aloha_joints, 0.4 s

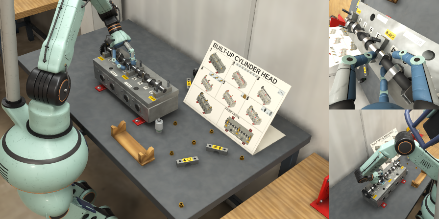R joints -36 32 98 -38 79 -35, 394 128 972, -4 -69 -72, -4 72 -69, 43, tips 0 -29 146, 25 15 146, -27 14 146. Torso joints 265. Base. Camera -476 -1208 1988, 49 61 -62, 79 -62 1
[-0.621, 0.552, 1.712, -0.659, 1.379, -0.616, 0.30, 0.000, -0.029, 0.146, 0.025, 0.015, 0.146, -0.027, 0.014, 0.146, 0.265, 0.000, 0.000, 0.000]

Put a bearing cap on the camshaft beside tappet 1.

[-0.622, 0.513, 1.695, -0.650, 1.426, -0.648, 0.33, 0.000, -0.036, 0.146, 0.031, 0.018, 0.146, -0.031, 0.019, 0.147, 0.265, 0.000, 0.000, 0.000]
